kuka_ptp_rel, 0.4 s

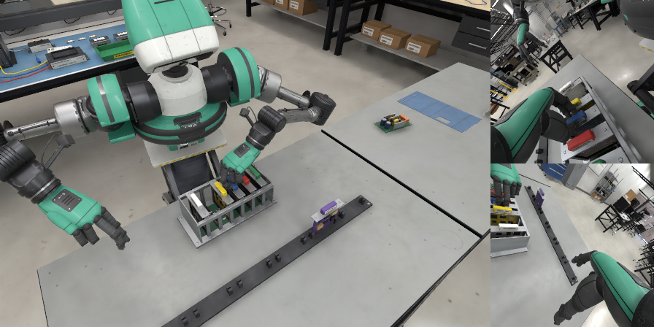R joints 72 90 -41 118 109 -72 -14, 430 -301 226, 1 0 -100, 72 70 1, 96, tips 15 -12 123, 24 105 124, 6 106 125, -9 40 66, -21 39 60. L joints 48 57 -37 141 87 -69 -12, 323 51 123, 2 -14 -99, -16 98 -14, 8, tips 14 -36 124, 22 -58 125, 4 -58 125, -10 -43 56, -22 -42 51. Torso joints 221. Camera 911 -172 773, -67 31 -68, 43 90 -2

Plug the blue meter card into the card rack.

L: GRIP(8.7)
L: SET_thumb({thumb_x -6.4, thumb_y 35.1, thumb_z 17.1})
L: SET_index({index_x 1.5, index_y -20.1, index_z 8.3})
L: SET_middle({middle_x -0.3, middle_y -18.4, middle_z 9.4})
